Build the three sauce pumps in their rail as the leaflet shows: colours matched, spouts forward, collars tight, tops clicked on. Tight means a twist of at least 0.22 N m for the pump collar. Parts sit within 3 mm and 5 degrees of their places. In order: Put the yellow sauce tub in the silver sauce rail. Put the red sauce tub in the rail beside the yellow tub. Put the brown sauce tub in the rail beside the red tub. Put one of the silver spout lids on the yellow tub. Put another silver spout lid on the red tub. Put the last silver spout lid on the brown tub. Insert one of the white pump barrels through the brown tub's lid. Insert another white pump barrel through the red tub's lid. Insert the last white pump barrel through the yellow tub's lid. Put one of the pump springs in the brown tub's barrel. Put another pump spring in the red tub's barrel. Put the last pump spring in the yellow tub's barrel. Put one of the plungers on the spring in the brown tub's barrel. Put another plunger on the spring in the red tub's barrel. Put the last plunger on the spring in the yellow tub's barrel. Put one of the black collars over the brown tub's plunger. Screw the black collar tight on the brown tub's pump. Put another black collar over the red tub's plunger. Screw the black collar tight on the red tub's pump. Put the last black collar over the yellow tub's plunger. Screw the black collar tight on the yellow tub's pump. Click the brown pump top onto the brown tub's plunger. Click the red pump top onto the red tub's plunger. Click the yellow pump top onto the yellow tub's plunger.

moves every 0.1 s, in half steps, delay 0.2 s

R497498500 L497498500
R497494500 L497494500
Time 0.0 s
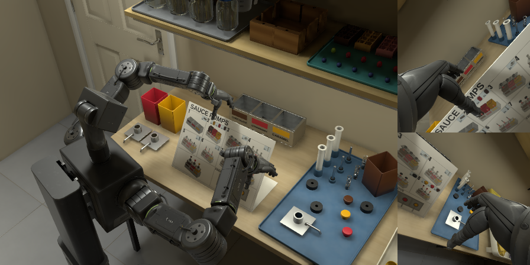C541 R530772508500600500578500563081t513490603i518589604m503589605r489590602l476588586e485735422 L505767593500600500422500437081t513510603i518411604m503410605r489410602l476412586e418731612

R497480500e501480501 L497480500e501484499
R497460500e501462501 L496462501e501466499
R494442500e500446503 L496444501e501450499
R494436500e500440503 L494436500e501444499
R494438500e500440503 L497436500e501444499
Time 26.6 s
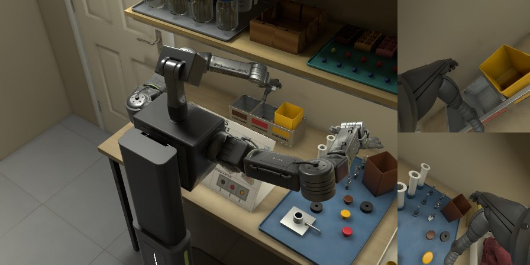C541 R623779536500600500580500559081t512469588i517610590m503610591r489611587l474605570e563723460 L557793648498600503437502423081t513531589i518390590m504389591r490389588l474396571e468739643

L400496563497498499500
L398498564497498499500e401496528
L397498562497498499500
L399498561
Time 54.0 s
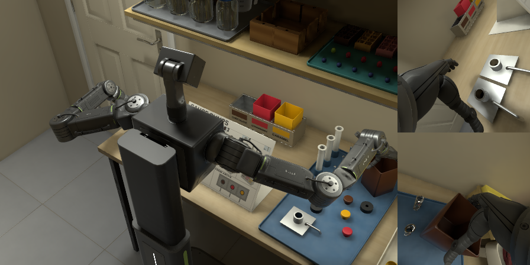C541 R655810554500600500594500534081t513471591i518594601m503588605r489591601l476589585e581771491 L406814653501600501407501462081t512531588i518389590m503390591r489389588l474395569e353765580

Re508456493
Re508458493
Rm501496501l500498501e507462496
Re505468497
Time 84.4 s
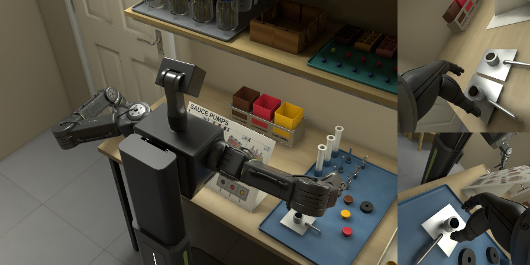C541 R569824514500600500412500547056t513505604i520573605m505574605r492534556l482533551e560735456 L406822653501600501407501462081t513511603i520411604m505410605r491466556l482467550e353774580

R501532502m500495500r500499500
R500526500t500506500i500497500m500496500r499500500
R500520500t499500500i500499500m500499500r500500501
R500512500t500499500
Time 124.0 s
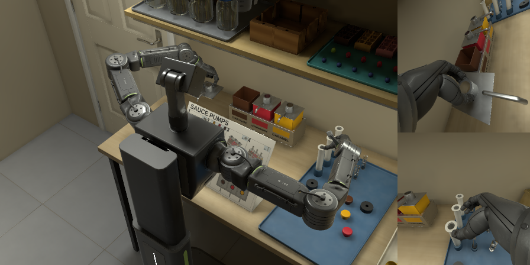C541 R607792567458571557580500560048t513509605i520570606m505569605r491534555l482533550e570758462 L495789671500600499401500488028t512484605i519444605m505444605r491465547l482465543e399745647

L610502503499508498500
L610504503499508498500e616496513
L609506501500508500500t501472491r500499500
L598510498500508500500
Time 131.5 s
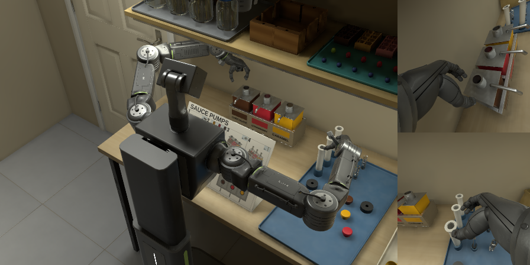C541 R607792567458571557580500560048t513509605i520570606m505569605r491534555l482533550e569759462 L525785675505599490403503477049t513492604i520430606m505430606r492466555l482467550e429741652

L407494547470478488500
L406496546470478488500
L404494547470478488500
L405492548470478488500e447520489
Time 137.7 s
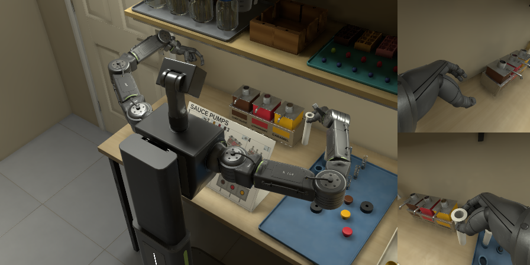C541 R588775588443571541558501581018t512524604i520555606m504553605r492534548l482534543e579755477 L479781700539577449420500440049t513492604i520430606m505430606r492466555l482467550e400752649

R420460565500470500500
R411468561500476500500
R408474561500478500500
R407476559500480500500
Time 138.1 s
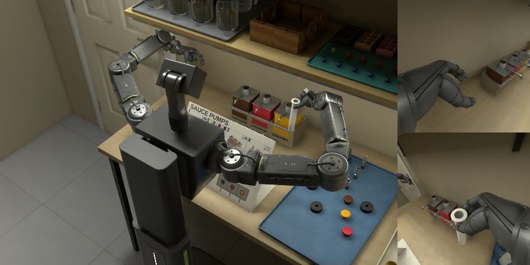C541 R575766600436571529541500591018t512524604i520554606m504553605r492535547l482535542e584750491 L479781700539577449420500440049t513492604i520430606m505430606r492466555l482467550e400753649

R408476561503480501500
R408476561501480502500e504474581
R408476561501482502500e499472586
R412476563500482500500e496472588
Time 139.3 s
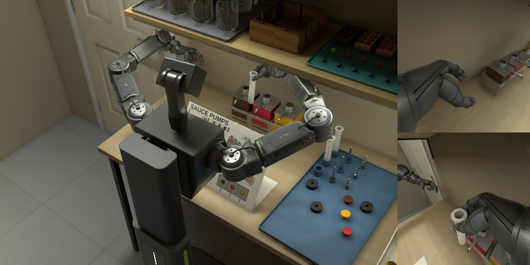C541 R540758640431571516523501597018t512524604i520554606m504553605r492535547l482535542e582739535 L479781700539577449420500440049t513492604i520430606m505430606r492466555l482467550e400752648

R481498602502512499500
R488500595502510499500
R495502579
R501502562
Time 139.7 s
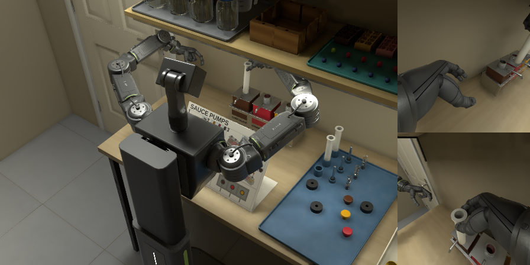C541 R536758658432571520529501596017t512524604i520554606m504553605r492535547l482535542e574737550 L479781700539577449420500440049t513492604i520430606m505430606r492466555l482467550e400752648

R504500539
Rt504518494r499501500
R505498504
hold
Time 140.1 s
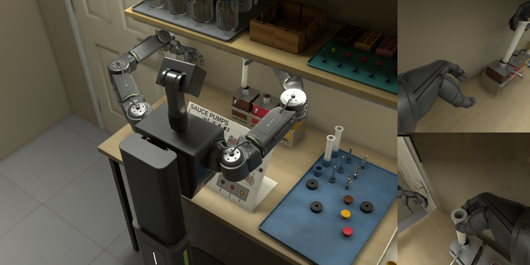C541 R535759668433571521531501595017t512524604i520554606m504553605r492535547l482535542e566739561 L479781700539577449420500440049t513492604i520430606m505430606r492466555l482467550e400752648

hold
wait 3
R501498495
R500496493
hold
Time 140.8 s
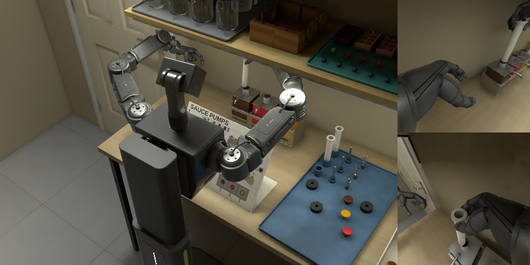C541 R536759669433571522531500595017t513524604i520554606m504553605r491536547l482535542e566740562 L479781700539576448420500440049t513492604i520430606m505430606r492466555l482467550e400752648

R501498495
hold
hold
R500498496
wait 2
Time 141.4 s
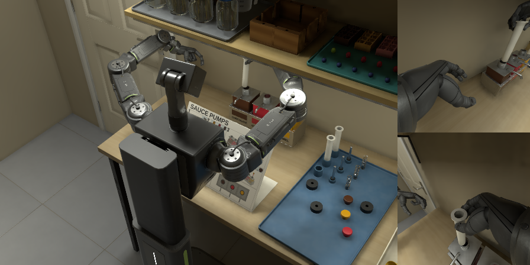C541 R536759669433571522531500595017t513524604i520554606m504553605r491536547l482535542e566740562 L479781700539576448420500440049t513492604i520430606m505430606r492466555l482467550e400752648

R499500498501500497500
R499502498500500496500
R499504498500500496500
R499504498500500496500
R501502497500500496500t502517495i498488496m501493497
R501502497501500495500
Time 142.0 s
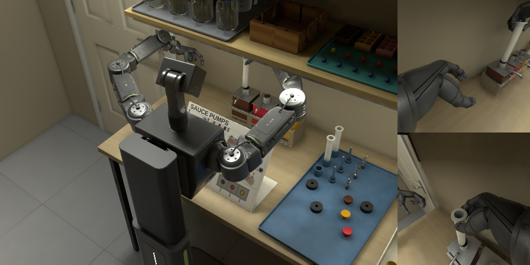C541 R536760669435572522531500595017t513524604i520554606m504553605r491536547l482535542e566739562 L479781700539576449420500440049t513492604i520430606m505430606r492466555l482467550e400752648

R501502497501500495500
hold
hold
hold
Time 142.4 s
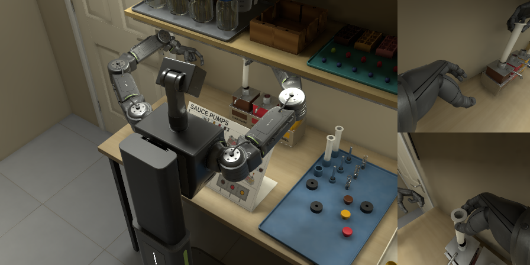C541 R536760669437574522531499595018t513523604i520554605m506553605r491536547l482535542e565739562 L479781700539576449420500440049t513492604i520430606m505430606r492466555l482467550e400752648

R501500495
R505500493
R508500490
R508500490
R504500491
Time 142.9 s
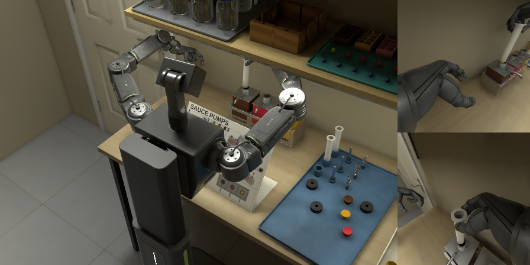C541 R536761669437575522531498595018t513523604i520554605m506553605r491536547l482535542e565739562 L479781700539576448420500440049t513492604i520430606m505430606r492466555l482467550e400752648

hold
hold
hold
hold
R502500496
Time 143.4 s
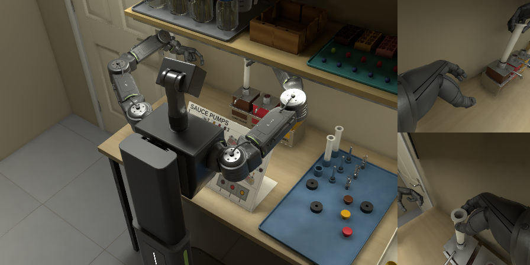C541 R537761668437575522531498595018t513523605i520554605m506553605r491536547l482535542e566739561 L479781700539576448420500440049t513492604i520430606m505430606r492466555l482467550e400752648

hold
R501502495
R501502495
R500504496
R500504496
R500506496
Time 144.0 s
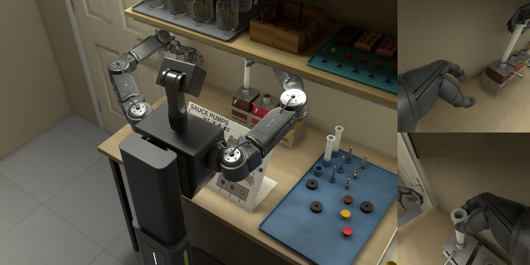C541 R537761668437575522531498595018t513523605i520554605m506553605r491536547l482535542e566740561 L479781700539576448420500440049t513492604i520430606m505430606r492466555l482467550e400752648

R500508496t503518494
R500510496
R500510496
R500510496
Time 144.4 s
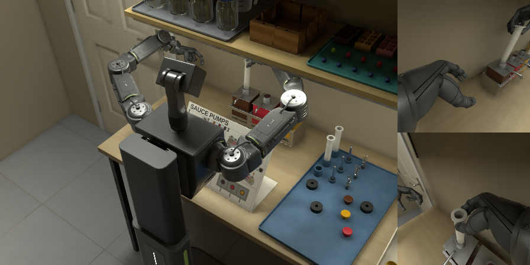C541 R537763668437575522531498595018t513523604i520554605m506553605r491536547l482535542e567740561 L479781700539576449420500440049t513492604i520430606m505430606r492466555l482467550e400752648

R499510498
R499510498
R497510499
R496510498
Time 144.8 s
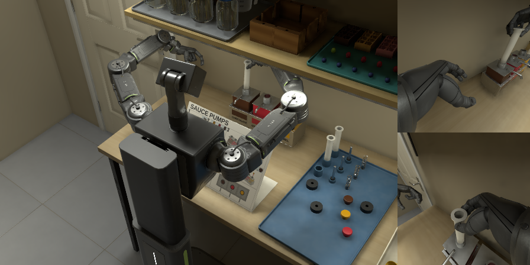C541 R537765668437575522531498595017t513524604i520554605m506553605r491536547l482535542e567741561 L479781700539576449420500440049t513492604i520430606m505430606r492466555l482467550e400752648

R496510498e494500506
R498510497
R499510498
R499510498
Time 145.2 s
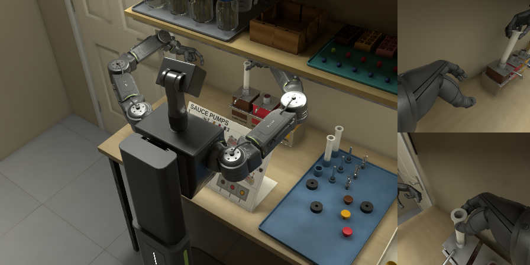C541 R537767669437574522531498595017t513524604i520554605m506553605r491536547l482535542e567742562 L479781700539576449420500440049t513492604i520430606m505430606r492466555l482467550e400752648

R497510499
R497510499
R496510498
R498506497
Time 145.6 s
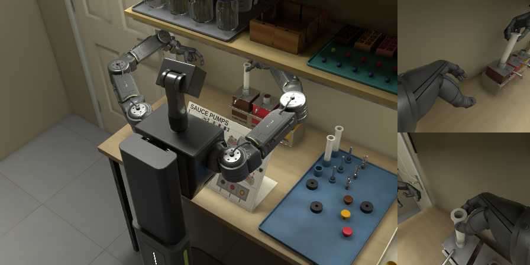C541 R537769669437575522531498595017t513524604i520554605m506553605r491536547l482535542e566742562 L479781700539577449420500440049t513492604i520430606m505430606r492466555l482467550e400752648

hold
hold
hold
R501506497
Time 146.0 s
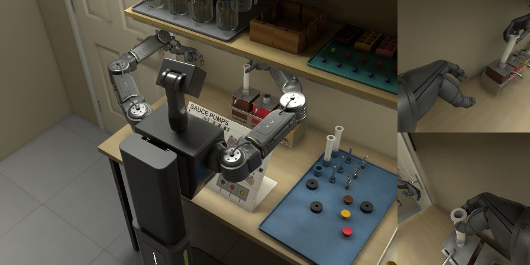C541 R536770669437575522531498595017t514524604i520554605m506553605r491536547l482535542e566743562 L479781700539576449420500440049t513492604i520430606m505430606r492466555l482467550e400752648

R501516497
R499530498
R499540498
R501548497
R501552495
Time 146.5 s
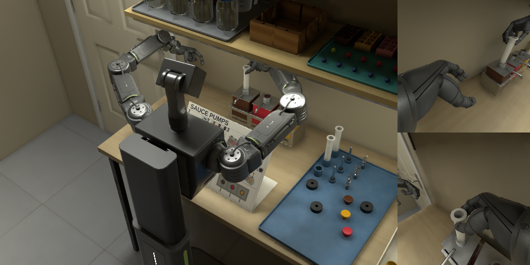C541 R536773669437575522531498595017t514524604i520554605m506553605r491536547l482535542e567744562 L479781700539576449420500440049t513492604i520430606m505430606r492466555l482467550e400752648

R501554495
R500552496
R500550496
R498544497
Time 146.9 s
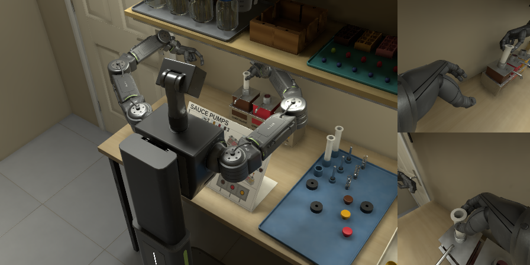C541 R536781669437575522531498595017t514523604i520554605m506553605r491536547l482535542e567749562 L479781700539576449420500440049t513492604i520430606m505430606r492466555l482467550e400752648

R500536496e497514506
R500524496e497508506
Re497504506
R500506496
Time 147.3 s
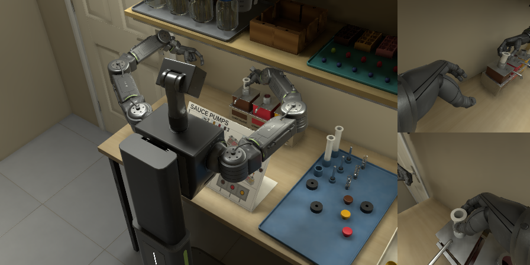C541 R536789669437575522531499595017t514523604i520554605m506553605r491536547l482535542e568753563 L479781700539577449420500440049t513492604i520430606m505430606r492466555l482467550e400752648

hold
hold
hold
Rt502514496i498491497m499495498
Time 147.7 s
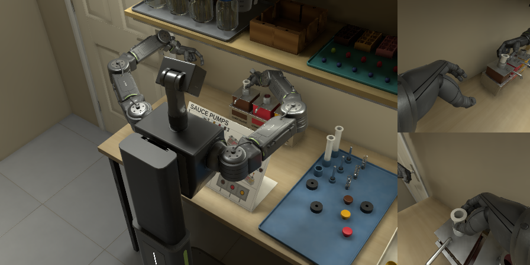C541 R536791669437575522531498595017t514523604i520554605m506553605r491536547l482535542e568753563 L479781700539576448420500440049t513492604i520430606m505430606r492466555l482467550e400752648

Rt501505499i499497499m500498499
Rt500499500i500501500m500501500
Rt500499500m500502500
Rt500498500i500502500m500502500
Rt500498500i500502500m500503500
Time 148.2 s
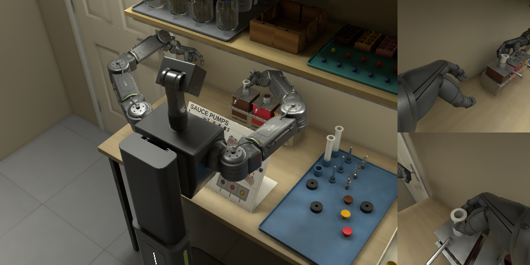C541 R536791669437575522531498595019t514522605i520555606m506553605r491536547l482535542e568753563 L479781700539576448420500440049t513492604i520430606m505430606r492466555l482467550e400752648

Rt500495500i500506500m500506500r500499501l500500501
Rt500490500i500510500m500511501l501498502
Rr500498505l500499503
Rt499495500m500506500r500499503l501499505
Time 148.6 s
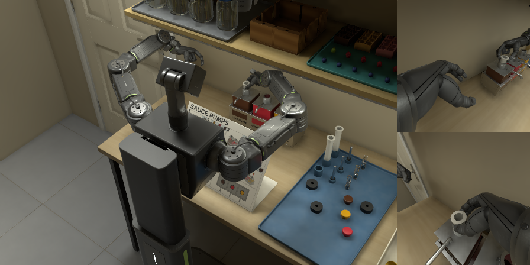C541 R536791669437575522531498595026t513519605i520559606m506557605r491536547l481535543e568753563 L479781700539576449420500440049t513492604i520430606m505430606r492466555l482467550e400752648

Rr500499506l500499504
Rl500500503
Rr500500504
Rm499501500l501500501
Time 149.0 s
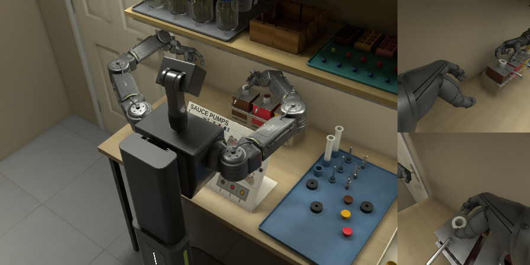C541 R536791669437575522531498595043t513511605i520567606m506566605r491534552l482533547e568753563 L479781700539576449420500440049t513492604i520430606m505430606r492466555l482467550e400752648

hold
hold
R509482492l500500501
R520466486500502500500
R540454474500506500500
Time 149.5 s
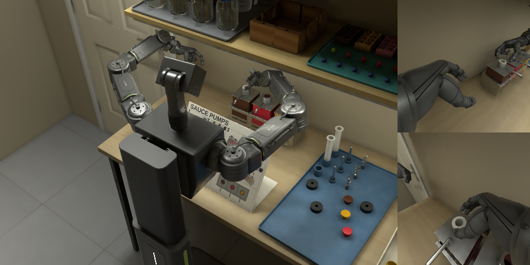C541 R536791669437575522531498595044t512511605i520567606m505567605r491534556l482533549e568753563 L479781700539576448420500440049t513492604i520430606m505430606r492466555l482467550e400752648

R557456459500512500500
R571470440501520502500
R579488426500526504500e547466422
R583502417500530504500
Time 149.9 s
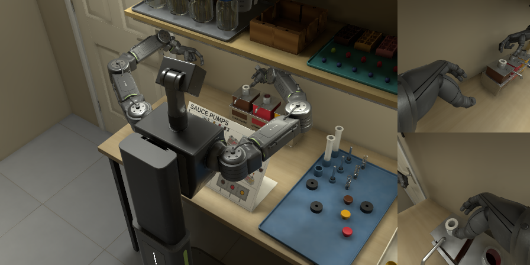C541 R543785665438575525535498593044t512511605i520567606m505567605r491534556l482533550e571750559 L479781700539576448420500440049t513492604i520430606m505430606r492466555l482467550e400752648

R585508416500532504500
R584510414500532504500
R584510414500532504500
R584508414500532504500e522474415
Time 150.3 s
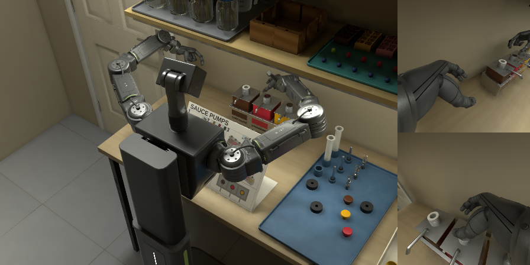C541 R558785653442573536552499586044t512511605i520567606m505567605r491534556l482533550e579743544 L479781700539576449420500440049t513492604i520430606m505430606r492466555l482467550e400752648

R582506415502530503500e519480417
R578504412501520502500e518496415
R574502408e517516411
R567502405498496501500e517536407
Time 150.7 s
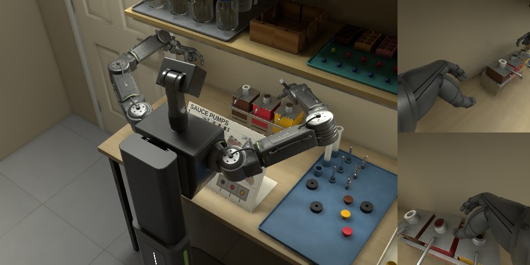C541 R572786639448571547566499575044t512511605i520567606m505567605r491534556l482533550e583739529 L479781700539576448420500440049t513492604i520430606m505430606r492466555l482467550e400752648

R562500401498486501500e514552406
R559496396498480501500e510556406
R558492394500476500500e503554410
R557490395500476500500e497546420
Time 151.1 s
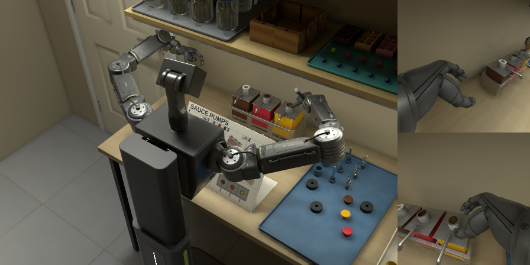C541 R584786624447571546565500576044t512511605i520567606m505567605r491534556l482533550e586743513 L479781700539576448420500440049t513492604i520430606m505430606r492466555l482467550e400752648

R555490396501476502500e494536434
R556492398501478502500
R558496401
R560506409500500500500
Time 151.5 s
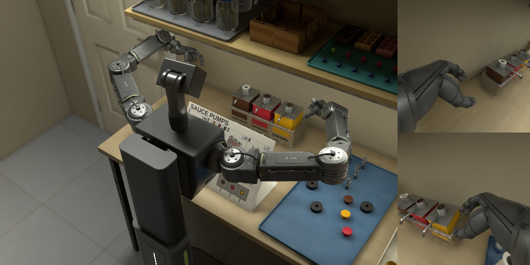C541 R594785606441571539556500583044t512511605i520567606m505567605r491534556l482533550e586751498 L479781700539577449420500440049t513492604i520430606m505430606r492466555l482467550e400752648

R560514421500516500500
R562520431500530500500
R562522440500540500500
R562526443500544500500
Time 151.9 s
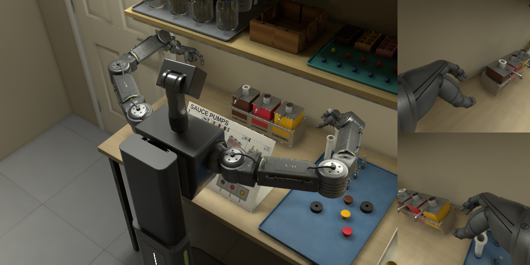C541 R604787591442571540557500582044t512511605i520567606m505567605r491534556l482533550e584754488 L479781700539577449420500440049t513492604i520430606m505430606r492466555l482467550e400753649

R558530445500542500500
R542538457499534498500
R525546471499524498500
R508546486e497500495
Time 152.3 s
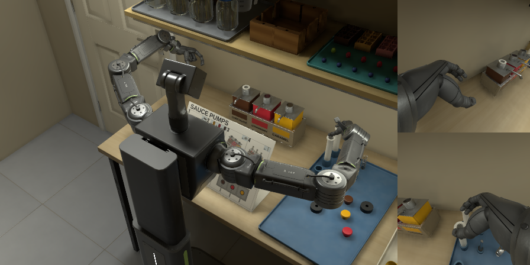C541 R615791582453571553575500566044t512511605i520567606m505567605r491534556l482533550e580756479 L479781700539577449420500440049t513492604i520430606m505430606r492466555l482467550e400753649

R498540497500506500500
R494528501
hold
hold
